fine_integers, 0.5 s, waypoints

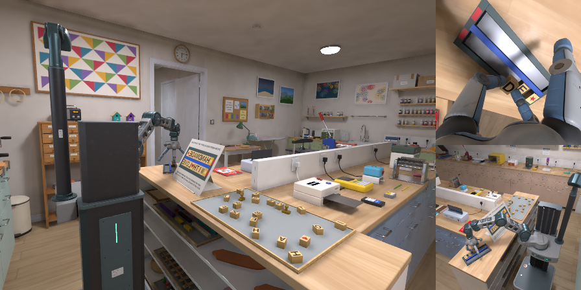R 387 -561 71, 0 0 -100, 92 -40 0, 20, tips 0 -19 158, 114 0 147, 0 21 158, -114 0 146. Base. Camera -1143 191 417, 78 -61 -13, -61 -79 3
38729,-56076,7064,-26307,-17169,-48,2014,0,-1858,15798,11365,0,14674,0,2057,15767,-11378,0,14631,0,0,0

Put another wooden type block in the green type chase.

38802,-55788,4941,-26298,-17165,-48,537,0,-1524,15669,11357,0,14681,0,1569,15576,-11351,0,14649,11,0,-1
